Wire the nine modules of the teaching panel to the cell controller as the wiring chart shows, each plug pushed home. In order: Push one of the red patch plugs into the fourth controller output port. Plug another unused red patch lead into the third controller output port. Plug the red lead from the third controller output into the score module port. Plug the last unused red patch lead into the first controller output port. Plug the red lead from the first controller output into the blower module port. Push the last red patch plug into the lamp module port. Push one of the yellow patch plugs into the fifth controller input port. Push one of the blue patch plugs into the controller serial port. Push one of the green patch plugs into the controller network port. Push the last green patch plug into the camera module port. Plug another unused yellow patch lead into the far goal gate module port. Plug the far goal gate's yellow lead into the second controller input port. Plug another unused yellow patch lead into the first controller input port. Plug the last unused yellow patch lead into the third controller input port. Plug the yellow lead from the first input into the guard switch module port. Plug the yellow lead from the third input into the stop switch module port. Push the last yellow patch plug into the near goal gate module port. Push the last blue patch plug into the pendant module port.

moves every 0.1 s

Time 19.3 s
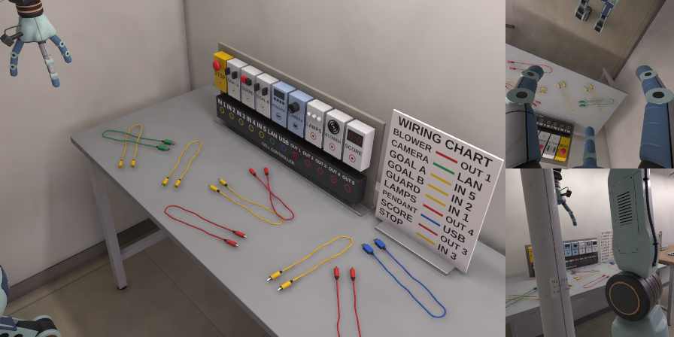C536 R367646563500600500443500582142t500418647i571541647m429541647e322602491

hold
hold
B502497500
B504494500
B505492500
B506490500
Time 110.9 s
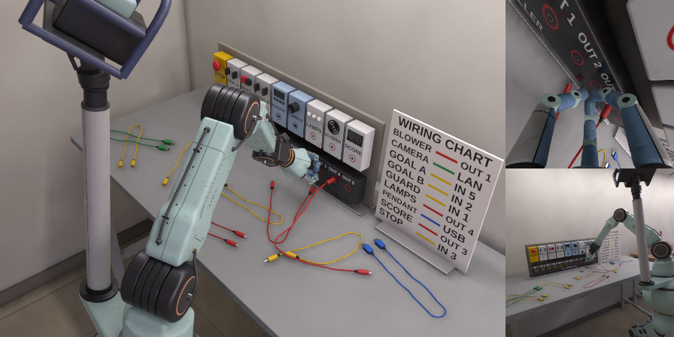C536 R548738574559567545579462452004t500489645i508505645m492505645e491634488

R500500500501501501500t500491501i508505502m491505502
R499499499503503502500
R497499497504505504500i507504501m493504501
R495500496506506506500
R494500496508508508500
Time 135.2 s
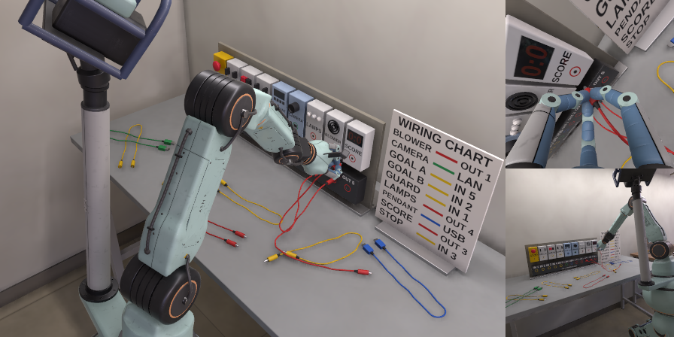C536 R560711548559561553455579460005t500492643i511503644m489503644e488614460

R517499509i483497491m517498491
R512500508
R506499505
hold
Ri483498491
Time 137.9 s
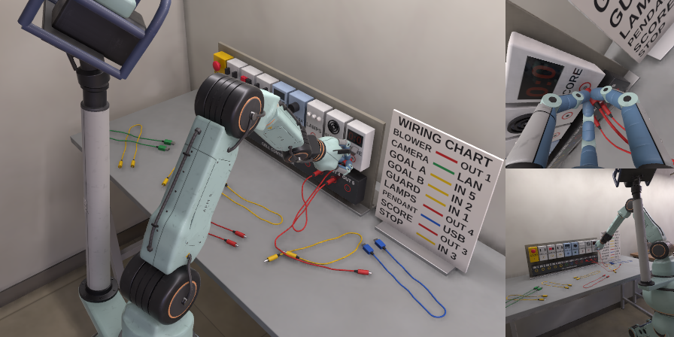C536 R567711553563557553457582463005t500492643i511504644m489504644e492618465

Rt500498501i484498492m516498492
Rt500497501i485499493m515499492
R503500501
R503499502t500499500i485498492m516498491
R503499502t500506496i487494493m513495493
R503499502t500507496
R504499503
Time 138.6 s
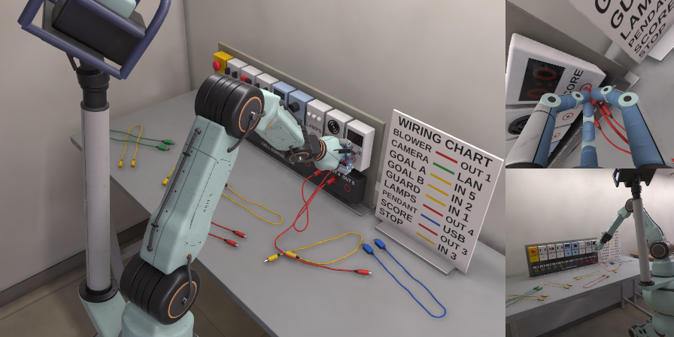C536 R568711553563557553457582463004t500493642i511504644m488504644e492618465

R504499503m514495493
R504500503t500502499i486494493
hold
hold
R502500501
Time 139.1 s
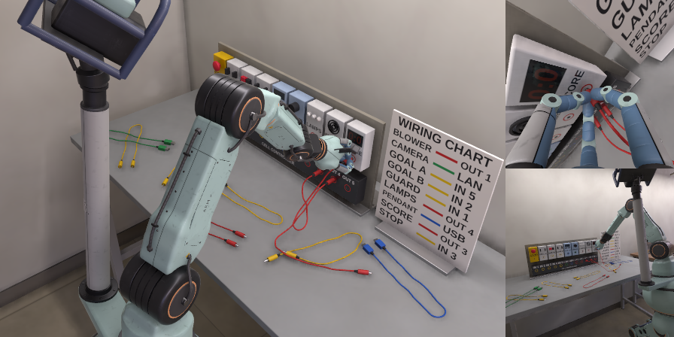C536 R568711553563557553456582463003t500494642i511504644m489504644e492618465

R501500500t500501499i489496495m511496495
Ri496499498m504499498
Rt500499500i501501500m499501500
Rt500497500i503502500m498502500
Rt500495501i504503500m496503500
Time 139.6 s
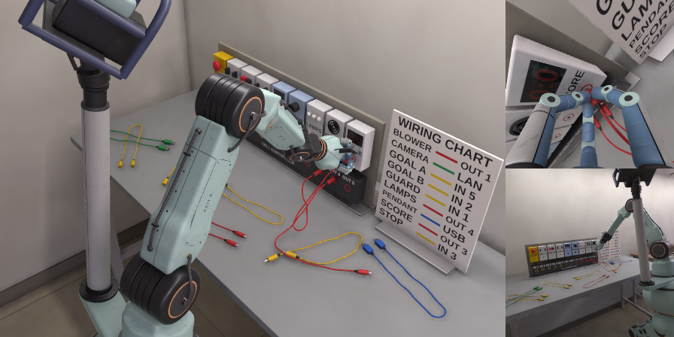C536 R568711553563557553457582463008t500492642i513505644m487505644e492618465

Rt500487503i509507501m491507501
Rt500487504i508507502m491508502
Rt500488503m495505502
Rt500493502m498503502
R500500500t500495502
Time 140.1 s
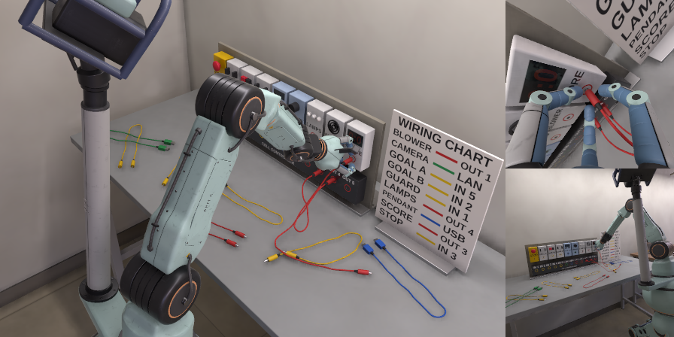C536 R568711553563557553457582463030t500479645i521511646m478512646e492618465

Rt500494502i501501501
R500502499502500495500t500494502
R500503499505500490500t500493502
R500503501506499489500t500494502
R500503501506499489500t500495502
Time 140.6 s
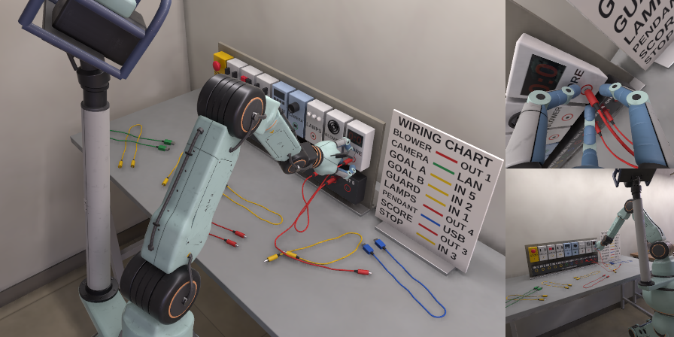C536 R568711553569544557468590469034t500476646i522512647m478512647e493619467

R499504500506500488500t500495502
R499505500506500488500
R499505499506499489500
R499504499506499490500t500500499
R499502499504500493500t500503499
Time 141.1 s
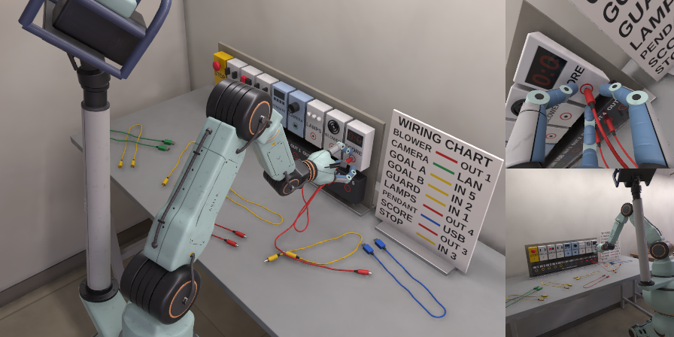C536 R567713553575524561487597479036t500472648i522512647m478512647e496625473

Rt500504499
hold
R500500500
Rt500506500i495497500m504497500
R499501501
Rt500506500i495497500m505497500
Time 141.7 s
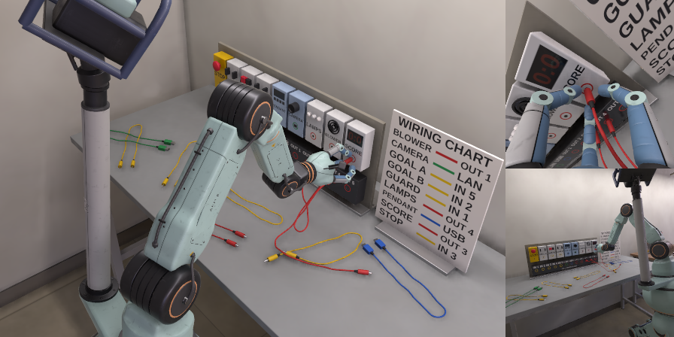C536 R567713553576522561488597479027t500479647i519511647m481511647e497626474

Rt500506500i495497500m505498500
Rt500506500i495497500m505498500
Rt500506500i495497500m505497500
Rt500506500i495497500m505497500
Rt500501500i495497500m505497500
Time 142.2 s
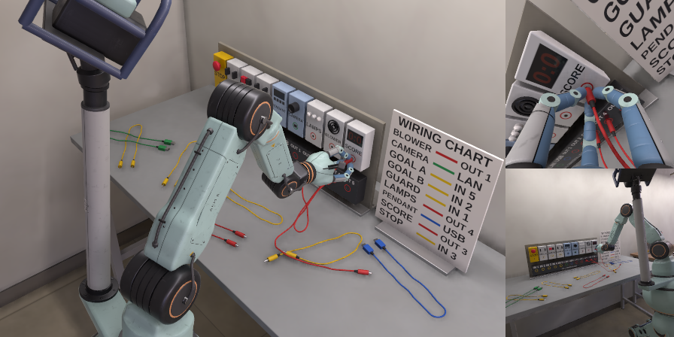C536 R567713553576522561488597479013t500486647i513507647m487507647e497626474

Rt500500499i499499499m505497499
Rt500503498i497498498m502499499
Rt500514494i486492492m512493493
Rt500522488i475486483m522488484
Rt500521489m522487484
R501501501i475486483m523486483
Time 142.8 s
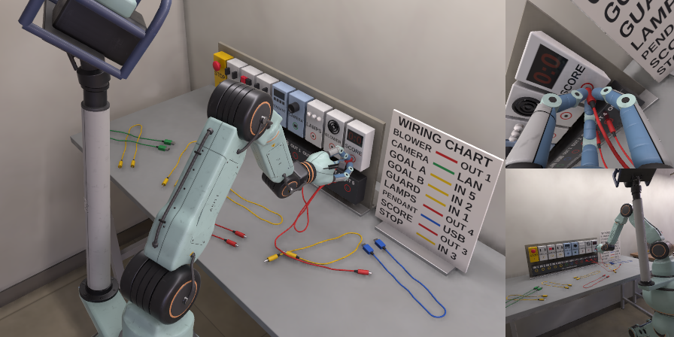C536 R567713553576522561488597479007t500489646i511506647m490506646e497626474

R502501503t500522487i473484479m525485480
R504501504t500524485i471483476m528484477
R505501504t500525484i469482475m529483476
R505501505
R506501505t500524485i470481475
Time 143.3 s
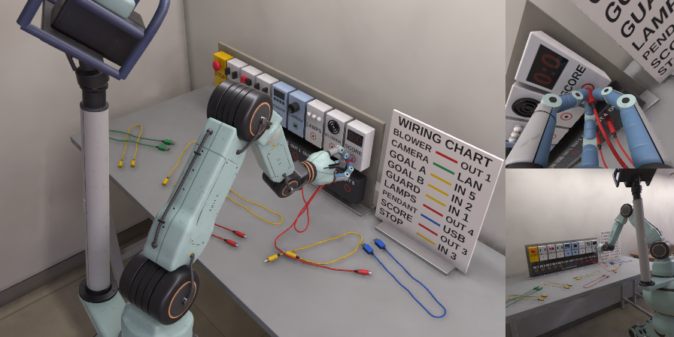C536 R568713554576522561488597479006t500490646i510507646m491506646e497626474

R507502506
R507502506
hold
R505502505
hold
hold
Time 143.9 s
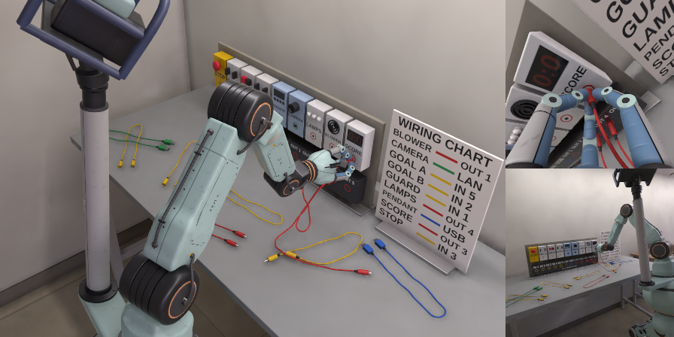C536 R568713554576522561488597480006t500490646i510507646m491506646e497627475

R502502501
R499502499
R499502499
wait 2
R501501500
R502500501
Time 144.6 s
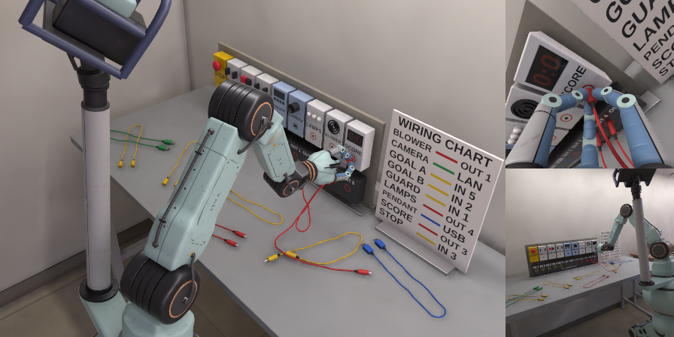C536 R568713554576522561489597480006t500489646i510506646m491505646e497626474

R504500502
R505500503
R506501504
R507501505
hold
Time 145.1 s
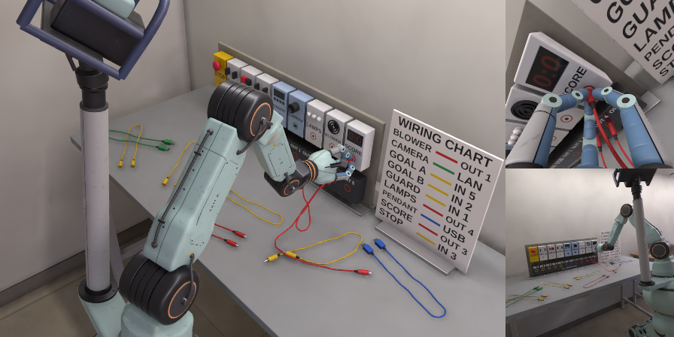C536 R569712554576522561488597479006t500490646i510507646m491506646e497626474

hold
R503502502
R500502499
R499502499
hold
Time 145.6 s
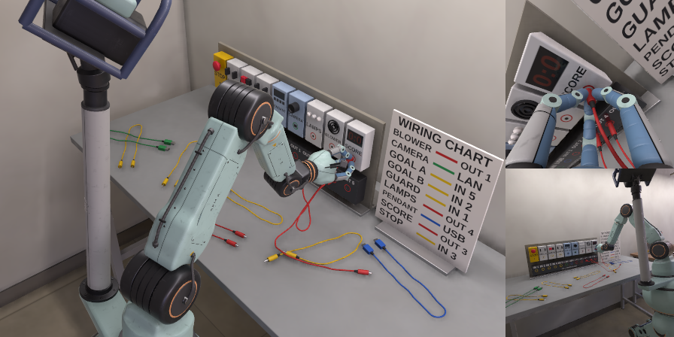C536 R568713554576522561489597480006t500489646i510506646m491505646e497626474

hold
Rt500520489i476486483m523487484
Rt500507497i491495496m508495496
Rt500499500i501500500m499500500
Rt500497500i503501500m498502500
Rt500496499i504503499m496503499
Rt500488499i511507499m489507500
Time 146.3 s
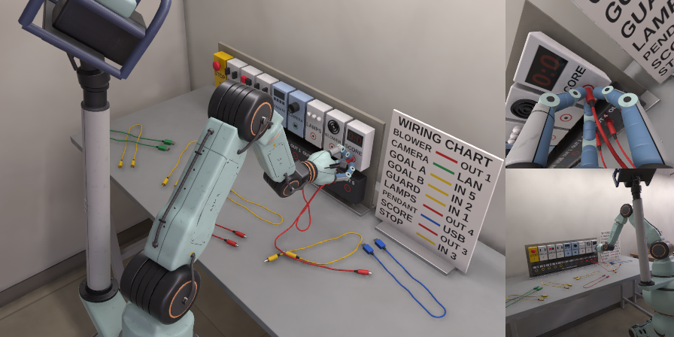C536 R568713554576522561488597479013t500485647i513507647m488506646e497626474

Rt500487499i510506500
Rt500491500i507504500m492505501
Rt500498500
hold
hold
hold
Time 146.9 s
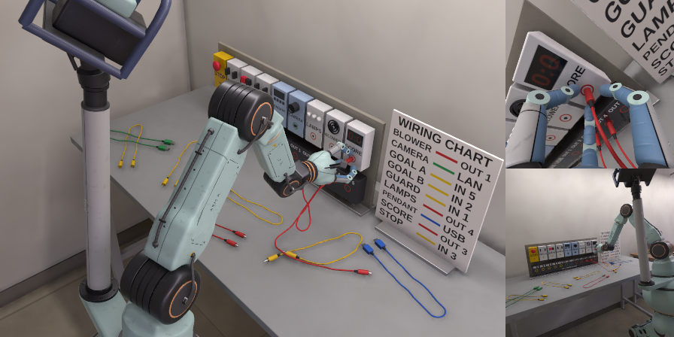C536 R568713554576522561488597479034t500475646i522513646m478512647e497626474

R498493499
R494486497m501500500
R486483495501502502500t500503499i495497498m505497498
R478483493502504504500t500502500i499499500m501499500
R468493490503507506500t500503499i495497498m505497498
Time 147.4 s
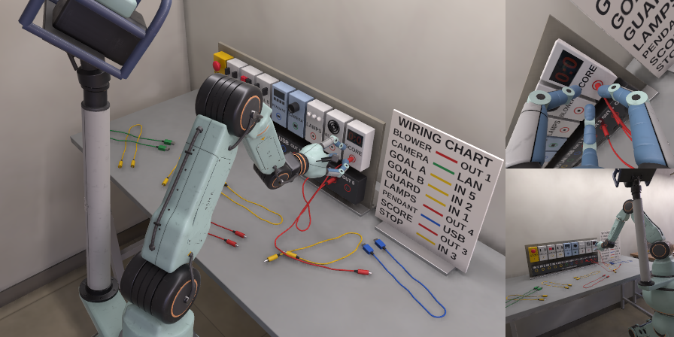C536 R561706551577524559483597482029t500477646i520511646m481511646e491620470

R462504489503509507500t500501501i500500501m500500501
R460509489503510507500t500502500i496498499m504498499
R460509489503511507500t500501501i500500501m499500501
R459508489503511507500t500503499i496498499m504498499
R459508489502511507500t500501500i500500501m499500501
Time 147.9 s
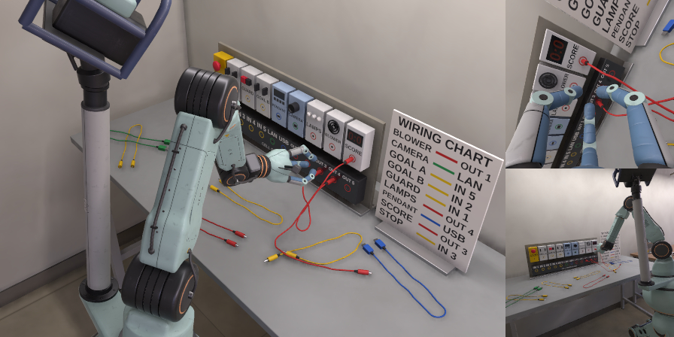C536 R539710544584532545468595493023t500479646i517510645m483509646e481617470

R459509488501511507500t500503499i496498499m504498499
R459509489500512506500t500501501i501500501m499501501
R460511490499512506500t500503499i497498498m504498498
R461514490499513506500t500498501i502501501m499501501
R465517493499515505500t500503499i496498499m504497499
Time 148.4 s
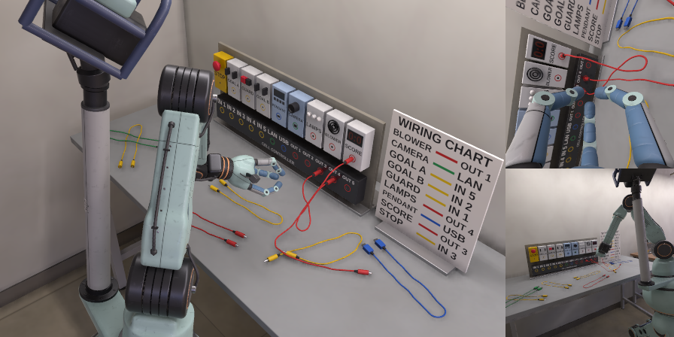C536 R517716537588541525457590501020t500481646i516509645m485509646e471617474

R468520496498516505500t500506498i492495497m508495497
R471522497498517505500t500499501i502501501m499501501
R473522496498517505500t500498501i503502501m497502501
R476520497498516505500i505503503
R478518498498516506500m497502501
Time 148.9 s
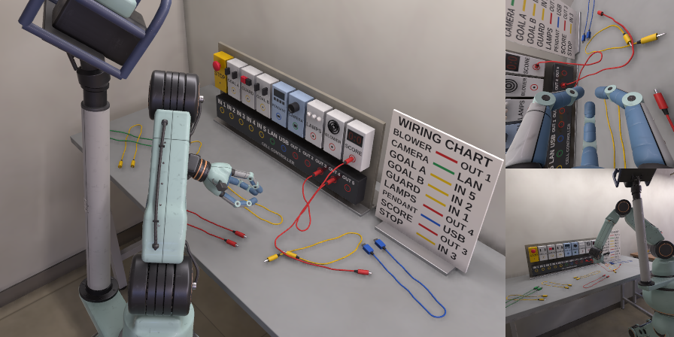C536 R502728535587550497451586513020t500482646i516509646m485509646e463625487

R480517497499517506500
R480516496499517505500i499500500m500499500
R480515497498516505500m500500501
R481514497498516506500
R482515497499516506500
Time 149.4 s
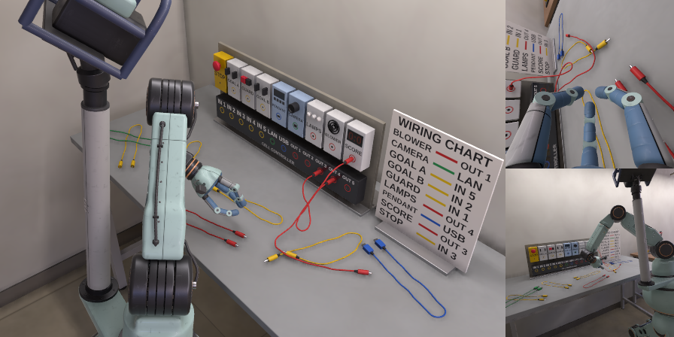C536 R490736532576558470449582526021t500481646i515509647m484509647e459634496

R484518498499515506500t500501500
R488522499498511505500
R492525499499507503500
R496523499
R499516500500501501500
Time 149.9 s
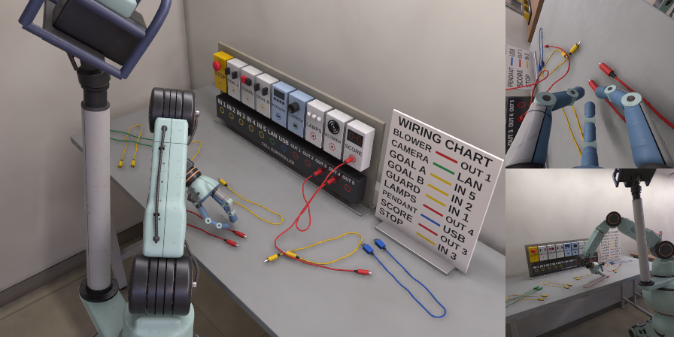C536 R485748531567561458449579533020t500482646i515509647m484509647e458643503

R500508500
hold
hold
hold
R509504494500501500500
R518509489
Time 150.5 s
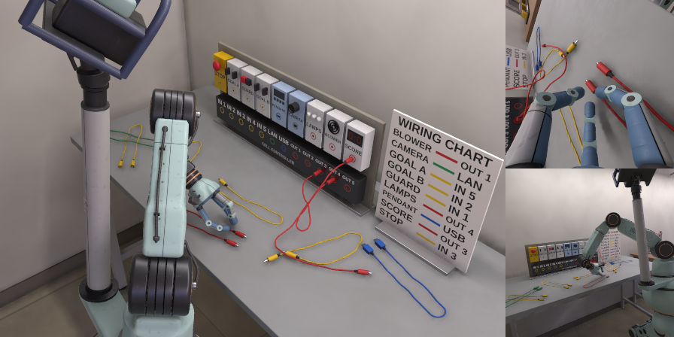C536 R486750530567561457448579533020t500482646i515509647m484509647e459644504

R516510491501501500500
R509509495
R504509497500500500500
R501508499
R500508500i501501500
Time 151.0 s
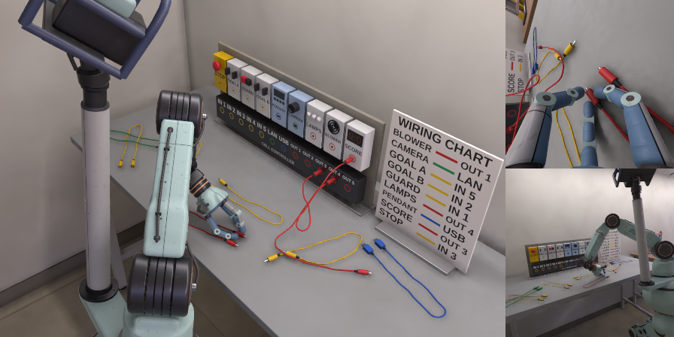C536 R491755527566561457449579534017t500482646i515506646m485506646e462646505

R501508500i501503501m500503500
R501507499m499505501
Ri502507503m498507502
Ri503508503
Ri504509504m498511503
Rt500504500i498508503m503508502
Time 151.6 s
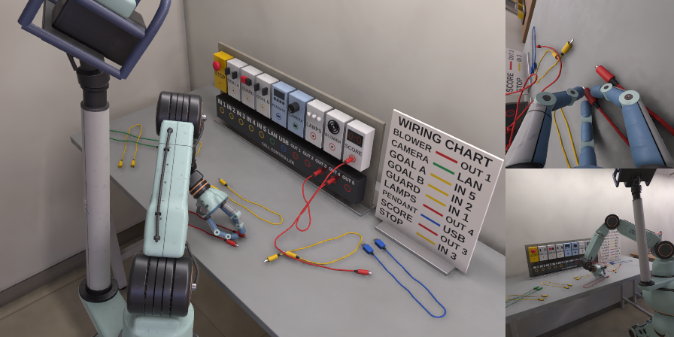C536 R491756527566561457449579534016t500482646i515502644m485502645e461647505

Rt500503499i497505501m504505500
Rt500508497i490501497m511501497
Rt500512494i484497492m517497492
Rt500512494i484497492m517497492
Ri485498493m515497493
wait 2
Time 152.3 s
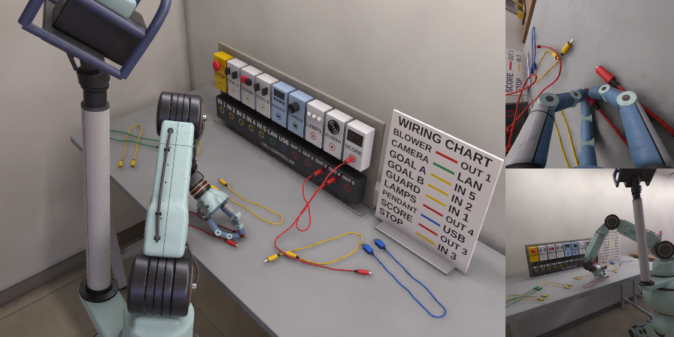C536 R491756527566561457449579534007t500488645i511500643m488500643e462647505

R501496500
R501487501
R502478503501498501500t500506497i485496492m516496492
R502473506502495501500t500503499i485495491m516495491
R504476513503490501500
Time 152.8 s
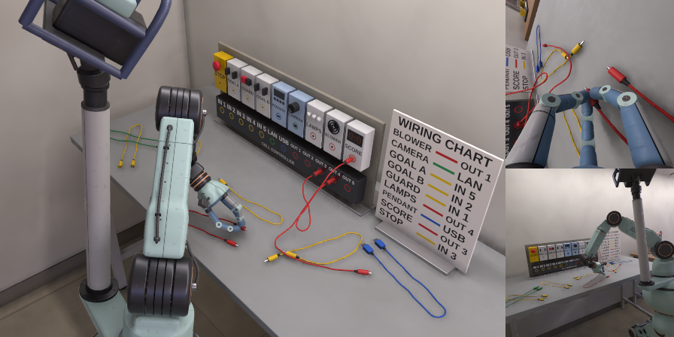C536 R492748529567563460447578533005t500492643i511502644m489502644e462640501

R506482520504486501500
R508487523504485501500t500503499i485496492m515496492
R509488523504485501500t500502499i486497493
R509488523504484501500t500501499i487497493m514497493
R509488523504484501500i489498495m512498494
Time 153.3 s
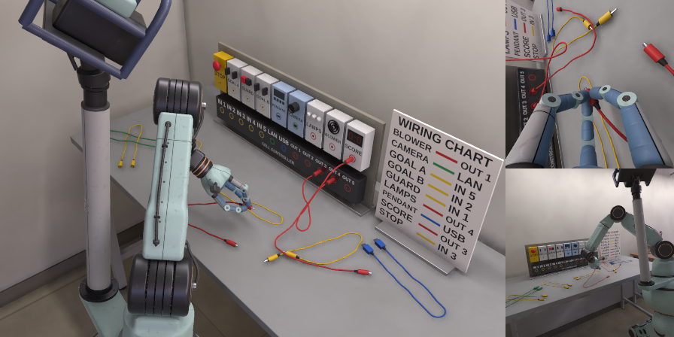C536 R497740541573567485437574522005t500491643i511502644m489502644e463633495

R509488524504484500500t500499500
R511488525504483500500t500501500i487498493m514498493
R511488524503483500500i486497492m515497492
R511487524503484499500t500502499i485496491m516497491
R511488525502484499500i485497492
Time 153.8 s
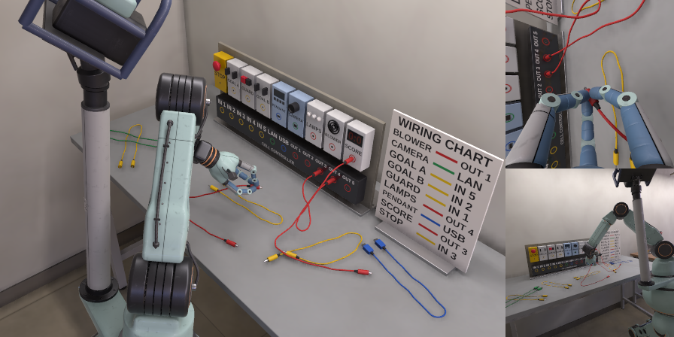C536 R502733556574567511433574506005t500491643i511502644m489502644e466628490

R511490526501483498500t500501500i486497493m515497492
R514497526500484498500
R516503527499484498500t500501500i485497492m516497492
R518507527498484497500
R519509527498483496500t500499500i487498494m514498493
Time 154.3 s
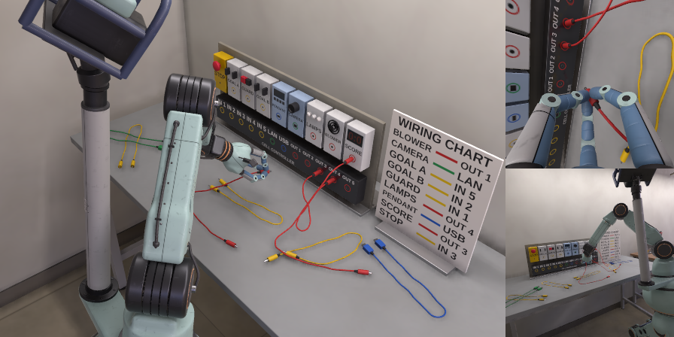C536 R510732571569564532437576485005t500491644i511502644m489502644e471630491

R519510527498484497500i488499495m513499494
R519511527498484497500t500498501i489499495m512499494
R519510528498484496500t500499501i487499494m513499494
R519510528497485496500t500504498i489498495m511498495
R520507525498490497500
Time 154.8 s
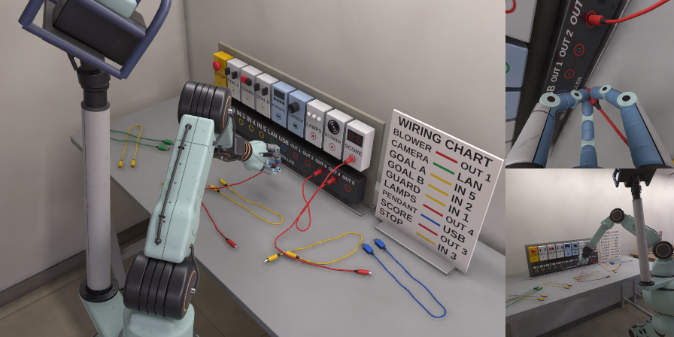C536 R520738587562562548450578464006t500490644i511502644m489502644e478637496

R521503520500495498500i490499495m510499495
R517502514t500501499
R512501510
R506500505i489498495m511498495
R502500502t500503499i487497494m513497494
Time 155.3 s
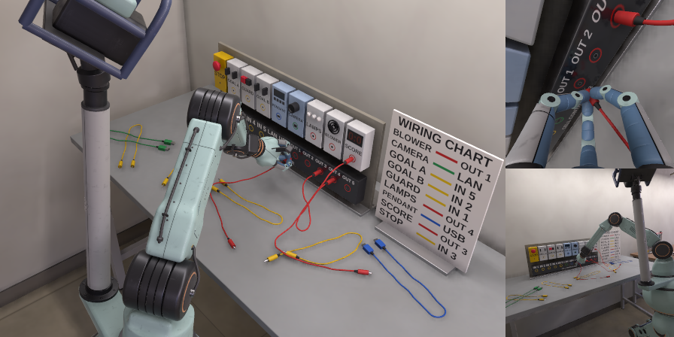C536 R528739594561561551453579461005t500491643i511502644m489502644e481642498

R500500500500499500500t500504498i486497492m514496492
Rm515496492
Rt500503499i486497493m514497493
Rt500501499i487498494m513497493
R502499501501500499500
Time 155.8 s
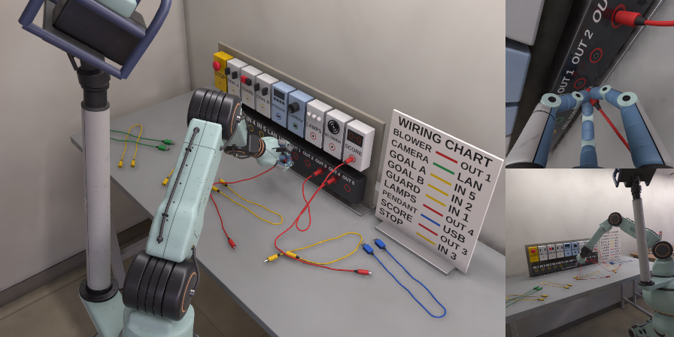C536 R528739594560561551453579461004t500492643i511502644m489502644e482642498

R503497502502499498500t500501499i488498494m513498493
R504496503502499498500t500501500m513498494
R504497502502499498500t500502499i486497493m514497493
R503499501t500503499i485497492m515497492
Ri486497493
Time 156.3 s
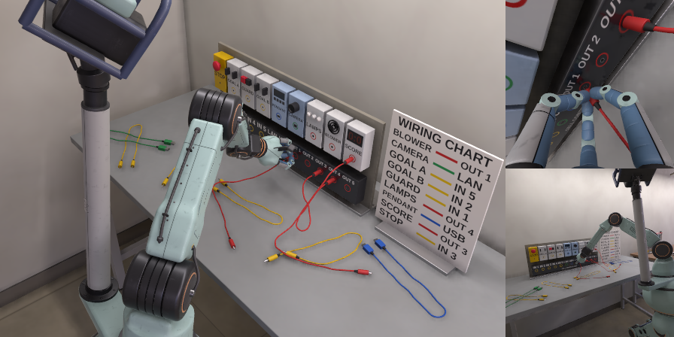C536 R530737595561558554456582463004t500492643i511502644m489502644e482642498

Rt500502499i486498493m514497492
Rt500501500m514498493
Rt500499500i488499495m512499494
R501500502
R502501503t500499500i489500495m511499495
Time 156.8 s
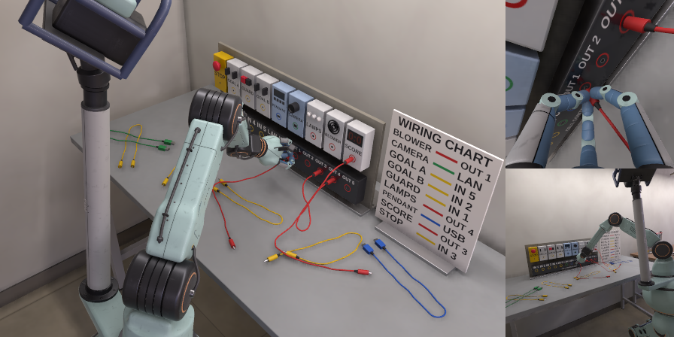C536 R530737595561558554456582463005t500492643i511502644m489502644e482642498

R501502503i488499494m512499494
R501502503t500504498i488497494m512497494
R502501503i487497494
Rt500505498i487496493m513496493
R502500502t500503498
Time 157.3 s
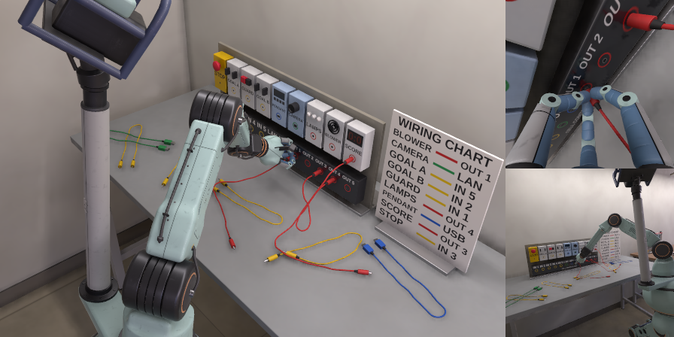C536 R531738597561558554456582463004t500493642i511503644m489502644e483643499

Rm513497493
Rt500501499i488497494m512497494
hold
Rt500503499i486496493m514496493
R502500501m515496492
R503500502t500504498i485496492
R504500502t500503499i486496493m514496493
